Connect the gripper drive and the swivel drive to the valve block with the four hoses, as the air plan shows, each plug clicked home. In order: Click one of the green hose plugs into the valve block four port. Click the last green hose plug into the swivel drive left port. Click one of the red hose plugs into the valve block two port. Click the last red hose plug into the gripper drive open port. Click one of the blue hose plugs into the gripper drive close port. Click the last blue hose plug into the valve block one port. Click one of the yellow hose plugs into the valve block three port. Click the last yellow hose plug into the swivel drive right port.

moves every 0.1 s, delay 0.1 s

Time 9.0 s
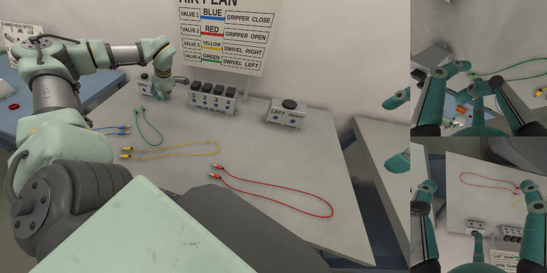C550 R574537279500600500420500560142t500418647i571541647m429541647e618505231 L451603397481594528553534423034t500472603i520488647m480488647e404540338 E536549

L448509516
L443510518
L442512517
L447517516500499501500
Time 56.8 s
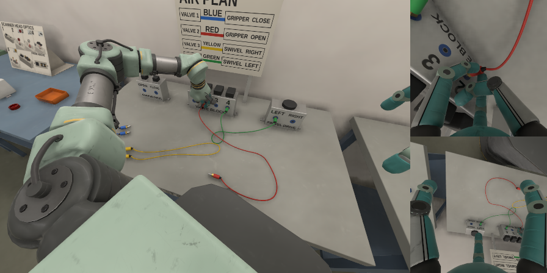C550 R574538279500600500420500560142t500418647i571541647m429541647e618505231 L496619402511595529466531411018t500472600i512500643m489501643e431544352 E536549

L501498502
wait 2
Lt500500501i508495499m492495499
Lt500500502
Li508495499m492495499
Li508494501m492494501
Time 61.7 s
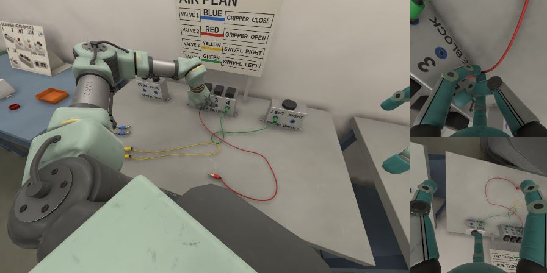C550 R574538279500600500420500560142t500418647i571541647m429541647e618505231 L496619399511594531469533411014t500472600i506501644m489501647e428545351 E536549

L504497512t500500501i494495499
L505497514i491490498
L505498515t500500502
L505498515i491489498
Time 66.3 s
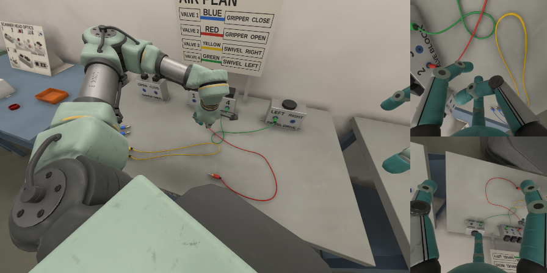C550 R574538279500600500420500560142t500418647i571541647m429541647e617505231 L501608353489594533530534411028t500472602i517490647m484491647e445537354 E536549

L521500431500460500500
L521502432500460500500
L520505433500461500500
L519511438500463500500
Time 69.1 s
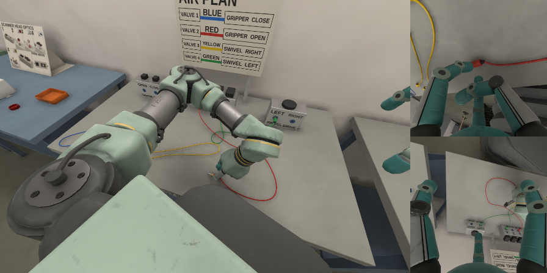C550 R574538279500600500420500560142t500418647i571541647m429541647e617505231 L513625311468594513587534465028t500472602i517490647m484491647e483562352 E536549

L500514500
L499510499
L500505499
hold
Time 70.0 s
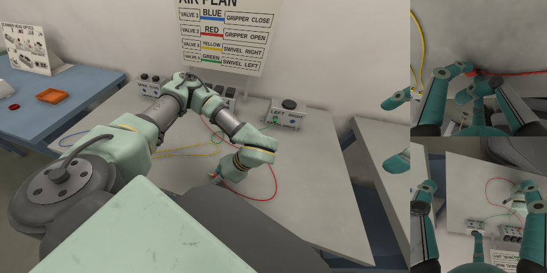C550 R574538279500600500420500560142t500418647i571541647m429541647e617505231 L513630311468594513587534465028t500472602i517490647m484491647e483565352 E536549

Li484509491m516509491
Li484509490m516509490
Li483507490m517507490
Li481503489m517505490
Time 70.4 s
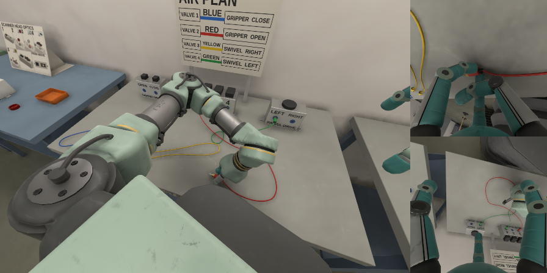C550 R574538279500600500420500560142t500418647i571541647m429541647e617505231 L513630311468594513587534465019t500472602i512498644m489498643e483565352 E536549

Li481501489
Lt500500498m517503490
Li482501490m518502490
hold
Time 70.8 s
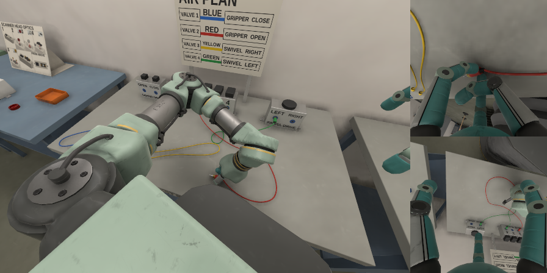C550 R574538279500600500420500560142t500418647i571541647m429541647e617505231 L513630311468594513587534465018t500472602i511498643m488500643e483565352 E536549

hold
L499496499
L499492499
L501484501500502500500
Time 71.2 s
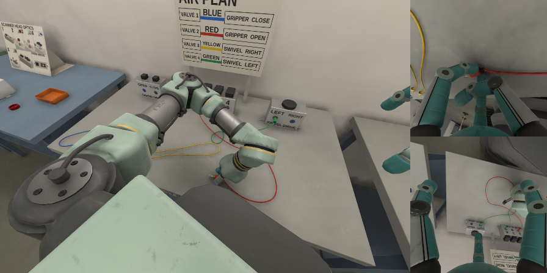C550 R574538279500600500420500560142t500418647i571541647m429541647e617505231 L513630311468594513587534465018t500472600i511497643m488500643e483565352 E536549

L504476503500506500500
L511469507500514500500
L518465511500522500500
L528466517500533500500
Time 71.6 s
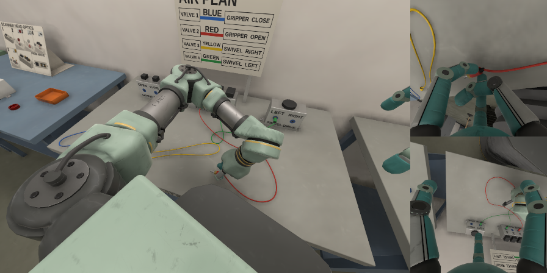C550 R574538279500600500420500560142t500418647i571541647m429541647e617505231 L515623312469594515584534458018t500472601i511497643m488500643e484560352 E536549

L535469522500542500500e514455495
L539476526500549500500e510459495
L540482529500552500500e504466496
L541489531500553500500
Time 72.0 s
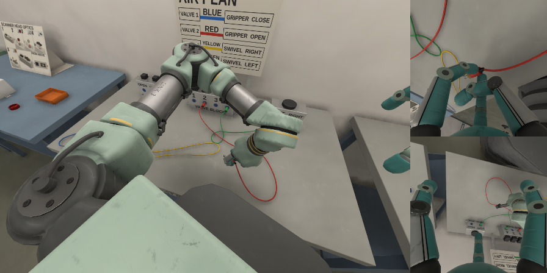C550 R574537279500600500420500560142t500418647i571541647m429541647e617505231 L528613321481594528552534422018t500472600i511497643m488500643e489542351 E536549

L541494532500554500500
L541497533500554499500
L540497534500554499500
L540497535500554499500
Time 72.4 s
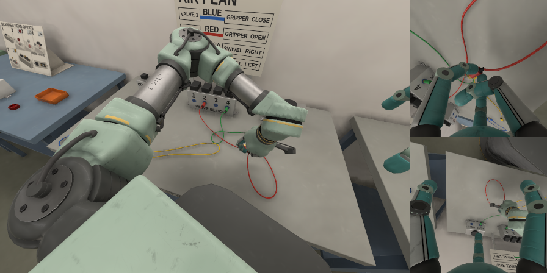C550 R574537279500600500420500560142t500418647i571541647m429541647e617505231 L542612331500594533500533406018t500472601i511497643m488500643e487536350 E536549

L540496535500553500500
L537496533500550500500
L533495530500544500500
L526496523500535499500
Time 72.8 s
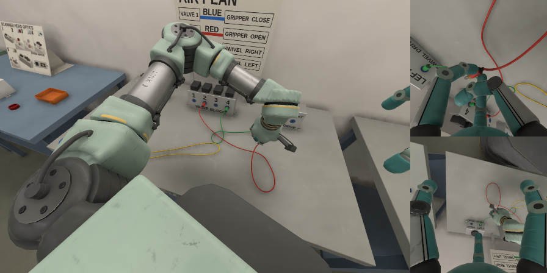C550 R574537279500600500420500560142t500418647i571541647m429541647e617505231 L555611342517595528450532420018t500472600i510496643m488500643e483535351 E536549

L518496517500525499500e494508503
L510497509
L505498504500507500500
hold
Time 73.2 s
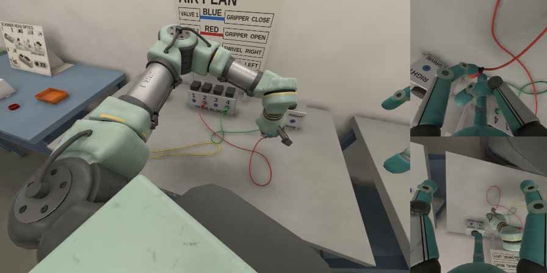C550 R574537279500600500420500560142t500418647i571541647m429541647e617505231 L560611346523595523434533432018t500472600i510496643m488501643e481537352 E536549

hold
L499499499
hold
hold
B500501500
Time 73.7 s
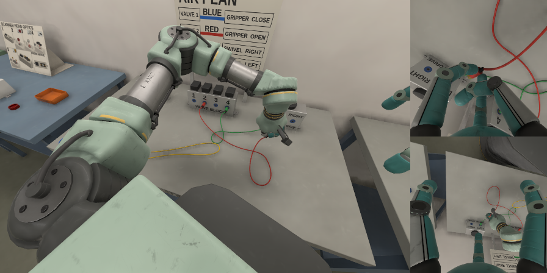C550 R574537279500600500420500560142t500418647i571541647m429541647e617504231 L560611346523595523433532433018t500472601i510496643m488501643e481537352 E536549

B499510503
B497524508
L497498501500500499500 B495536512
B495539514
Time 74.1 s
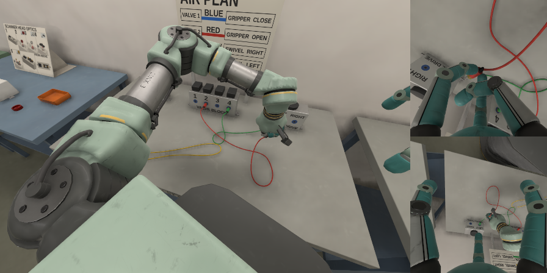C549 R573538280499600500420499560142t500418647i571541647m429541647e612504235 L558611347522595524433532433018t500472600i510496643m488501643e475537355 E536549

B496532511
B498517506
hold
B500500500
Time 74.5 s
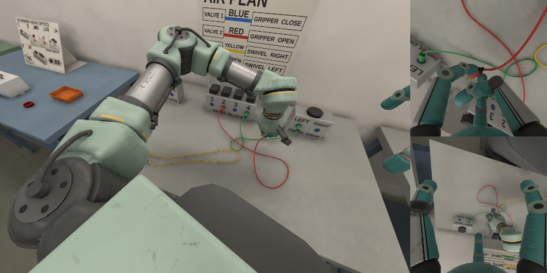C550 R574537279501600499420501560142t500418647i571541647m429541647e621505228 L561611345524594523434533433018t500472601i510496643m488501643e485537350 E537549

L505499495
B500503501
B500505502
B499507503
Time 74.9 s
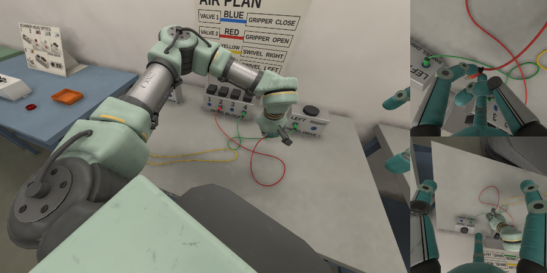C549 R573538279499600500420499560142t500418647i571541647m429541647e615504233 L559611347523594524434533433018t500472600i510496643m488501643e479537353 E536549

B499506502
B499507502
B500507502
B499508503
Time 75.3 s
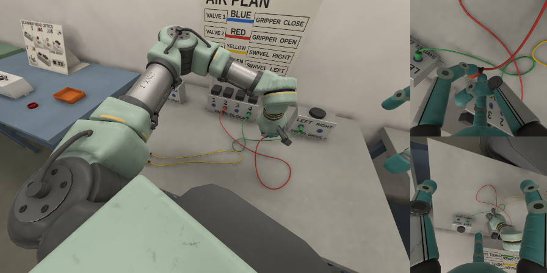C550 R574537279500600500420500560142t500418647i571541647m429541647e617504231 L560611346523594523434533433018t500472600i510496643m488501643e481537352 E536549

B499509503
B499510504
B499511504
B499511504
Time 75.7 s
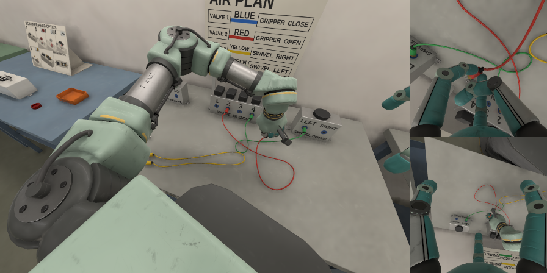C550 R574537279500600500420500560142t500418647i571541647m429541647e617505231 L560611346523594523434533433018t500472601i510496643m488501643e480537352 E536549

B499511503
B499511504
B498511504
B498511504
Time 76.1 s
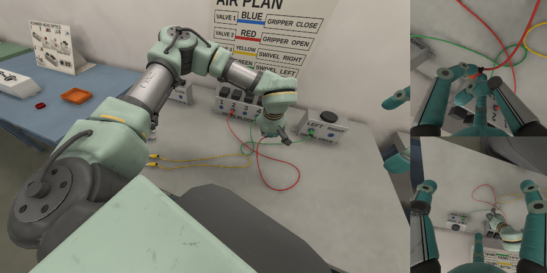C550 R574537279500600500420500560142t500418647i571541647m429541647e617504231 L560611346523594523434533433018t500472600i510496643m488501643e481537352 E536549

B500500500
R503500499 L502499499
hold
hold
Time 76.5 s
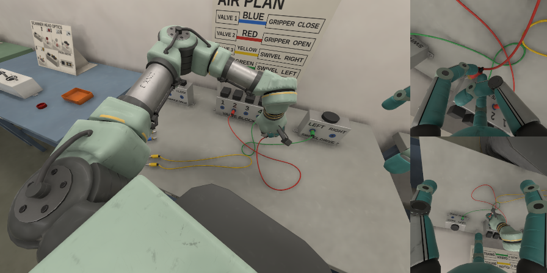C550 R574537279500600500420500560142t500418647i571541647m429541647e617504231 L560611346523594523434533433018t500472601i510496643m488501643e481537352 E536549

hold
hold
hold
hold
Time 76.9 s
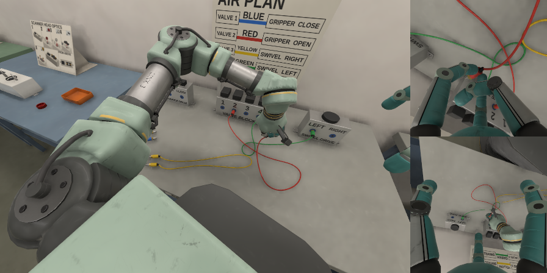C550 R574537279500600500420500560142t500418647i571541647m429541647e617504231 L560611346523594523434533433018t500472600i510496643m488501643e481537352 E536549

hold
hold
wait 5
B500501500
B498506500
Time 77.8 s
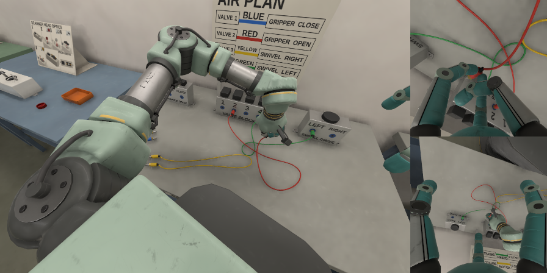C550 R574537279500600500420500560142t500418647i571541647m429541647e617504231 L560611346523594523434533433018t500472600i510496643m488501643e481537352 E536549

B496514501
B493524501
B490533502
B487541502
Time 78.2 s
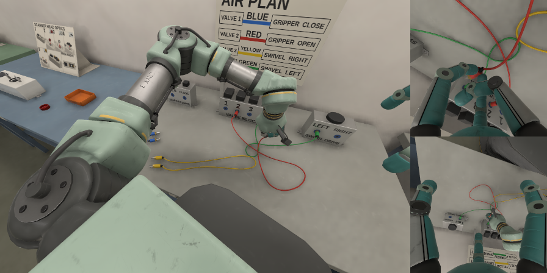C550 R573538279499600500420499560142t500418647i571541647m429541647e615504232 L559611347523595523434533433018t500472600i510496643m488501643e479537353 E536549

B484548502
B482555502
B481561503
B480566503
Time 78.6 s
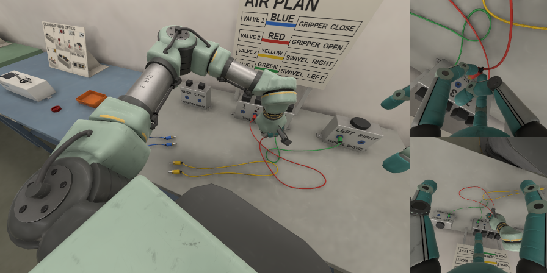C550 R573537279500600500420500560142t500418647i571541647m429541647e616504232 L559611346523594523434533433018t500472601i510496643m487501643e480537353 E536549

B479569503
B478571504
B477571504
B477571504
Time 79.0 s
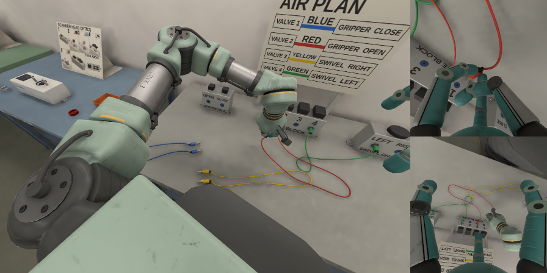C550 R574537279500600500420500560142t500418647i571541647m429541647e617504231 L560611346523594523434533433018t500472600i510496643m487501643e481537352 E536549

B478569503
B480566503
B481561503
B483555503
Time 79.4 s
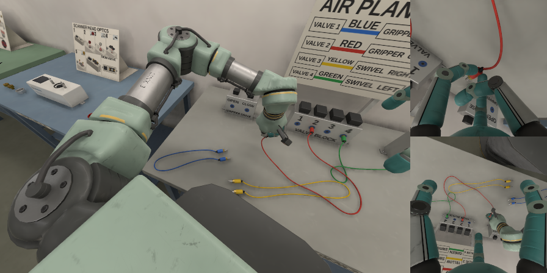C550 R574537279500600500420500560142t500418647i571541647m429541647e621504230 L560611346523594523434533433018t500472600i510496643m487501643e485537351 E536549

B485549502
B487542502
B489534501
B492524501
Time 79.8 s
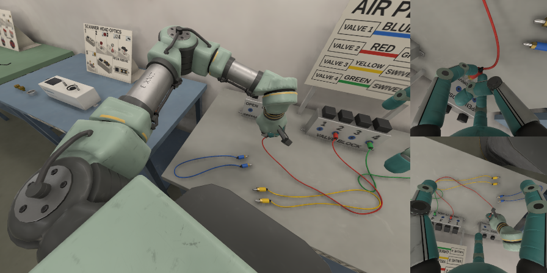C550 R574537279500600500420500560142t500418647i571541647m429541647e620505230 L560611346523594523434533433018t500472600i510495643m487501643e484537351 E537549

B495515501
hold
hold
hold
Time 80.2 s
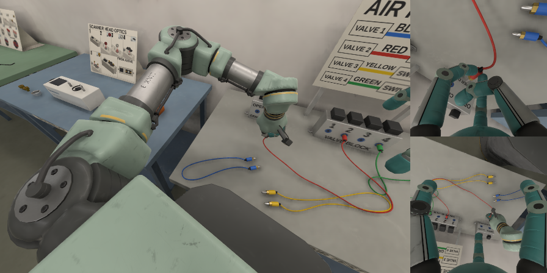C550 R574537279500600500420500560142t500418647i571541647m429541647e618505230 L561611346523594523434533433018t500472600i509495643m487501643e482537352 E537549

hold
hold
hold
hold
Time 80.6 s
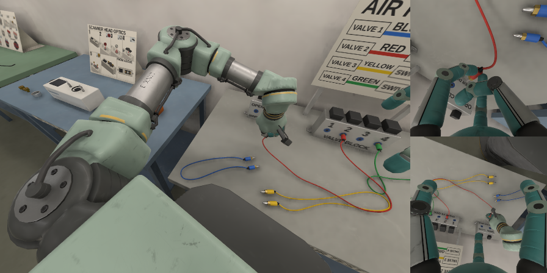C550 R574537279500600500420500560142t500418647i571541647m429541647e617504231 L560611346523594523434533433018t500472601i509495643m487501643e481537352 E536549

hold
hold
L497499505500499501500
L494500512499497501500
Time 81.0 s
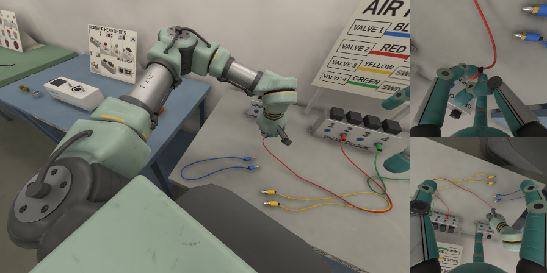C550 R574537279500600500420500560142t500418647i571541647m429541647e617504231 L560611346523594523434533433018t500472600i509495643m487501643e481537352 E536549

L489502526498495502500
L486504537496493503500
L485507548495492504500
L487509554495491504500
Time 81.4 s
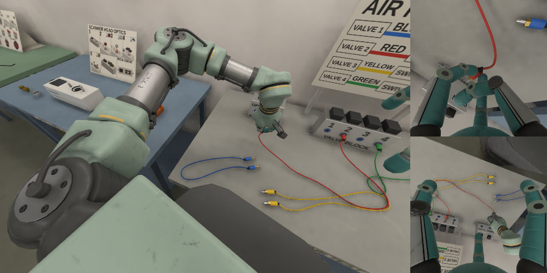C550 R574537279500600500420500560142t500418647i571541647m429541647e617504231 L556612356519596521437528428018t500472601i509495643m487501643e478538353 E536549

L493512553496492503500
L499512548498494502500
L505512539
L508509531
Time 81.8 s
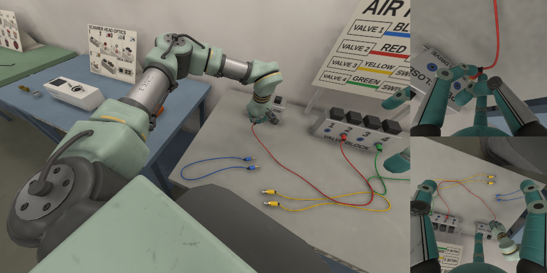C550 R574537279500600500420500560142t500418647i571541647m429541647e617504231 L555616371514597519442524422018t500472600i509495643m487501643e477541353 E536549

L508505522
L506502513
L503499507
hold
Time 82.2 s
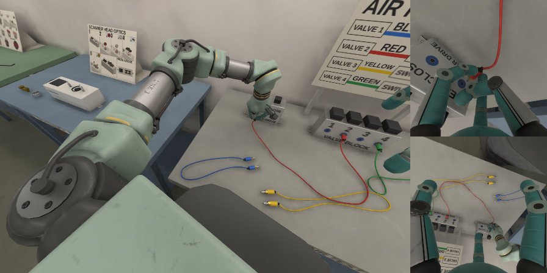C550 R574537279500600500420500560142t500418647i571541647m429541647e617504231 L557618378514597519442524422018t500472600i509495643m487501643e481544353 E536549

hold
hold
L498499495
L495500491501500499500
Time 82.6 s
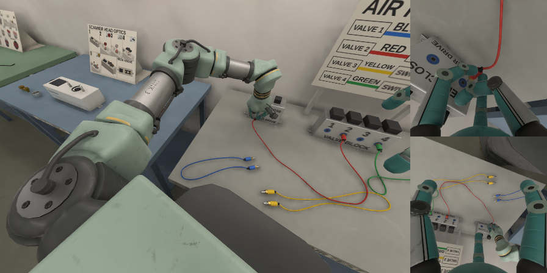C550 R574537279500600500420500560142t500418647i571541647m429541647e617504231 L557618379514597519442524422018t500472601i509495643m487501643e482544353 E536549

L491502485502500498500
L486503479503500498500
L483505472504500497500
L480506468504499497500
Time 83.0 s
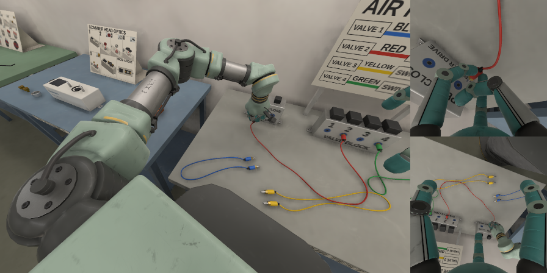C550 R574537279500600500420500560142t500418647i571541647m429541647e617504231 L555619374516596521443527423018t500472600i509495643m487501643e478544354 E536549

L479507466504499497500
L480508468504499497500
L484509473
L488512480502500498500
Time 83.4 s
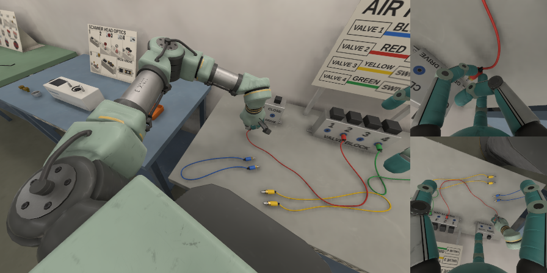C550 R574537279500600500420500560142t500418647i571541647m429541647e617504231 L549622365519595526444532423018t500472600i509495643m487501643e472543355 E536549

L492514487
L496515493
L498513496
L499512498
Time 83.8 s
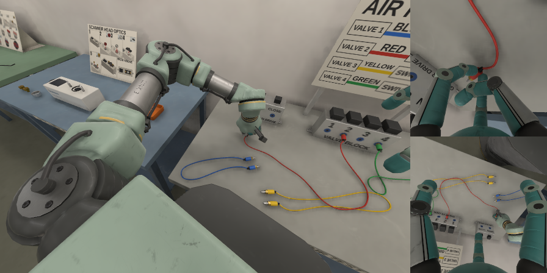C550 R574537279500600500420500560142t500418647i571541647m429541647e617504231 L546627361520594527445534424018t500472600i509495643m487501643e469547355 E536549

L499509498
L499506499
hold
hold
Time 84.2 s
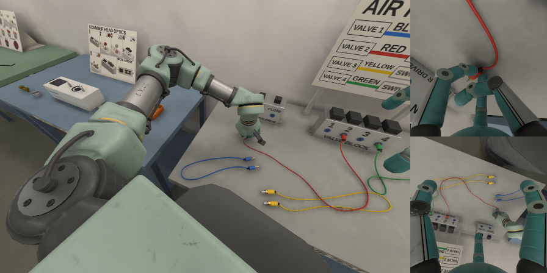C550 R574537279500600500420500560142t500418647i571541647m429541647e617504231 L546630361520594527445534424018t500472600i509495643m487501643e470548355 E536549

hold
L500499499
hold
hold
Lt500501499i508496499m492495499
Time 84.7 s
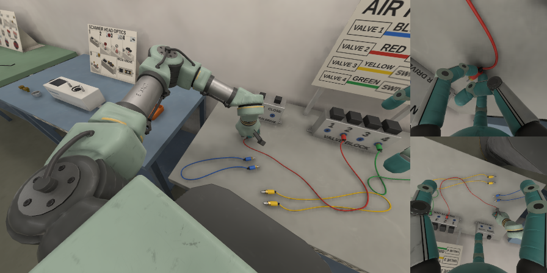C550 R574537279500600500420500560142t500418647i571541647m429541647e617504231 L546630361520594527445534424018t500472601i509495643m487501643e470548355 E536549

hold
Li508496499m492496499
Lt500500501i510494501m490493501
Li506496503m496493503
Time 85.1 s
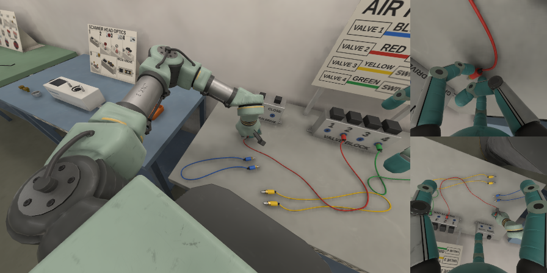C550 R574537279500600500420500560142t500418647i571541647m429541647e617504231 L546630361520594527445534424028t500473600i516491641m480497642e470548355 E536549

Lt500499502i502498504m500494504
Lt500499502i499501503m503496503
Li499501503m503498502
Lm502499501
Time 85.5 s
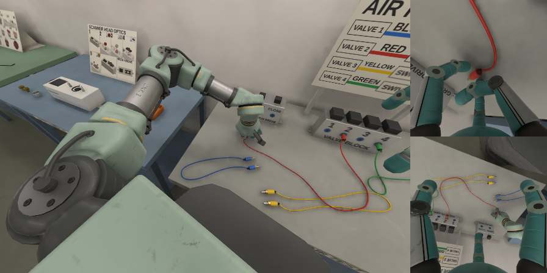C550 R574537279500600500420500560142t500418647i571541647m429541647e617504231 L546630361520594527445534424034t500472602i520488645m478489646e470548355 E536549

hold
hold
hold
hold
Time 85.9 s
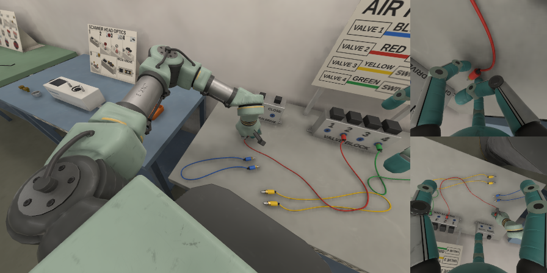C550 R574537279500600500420500560142t500418647i571541647m429541647e617504231 L546630361520594527445534424034t500471602i520488647m480489646e470548355 E536549

hold
hold
hold
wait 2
L499496499
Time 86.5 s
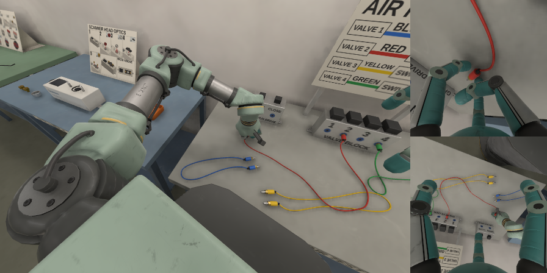C550 R574537279500600500420500560142t500418647i571541647m429541647e617504231 L546630361520594527445534424034t500471602i520488647m480489646e470548355 E536549

L499492499501499500500
L500486499501498500500
L500481499501496500500
L501478498500490500500
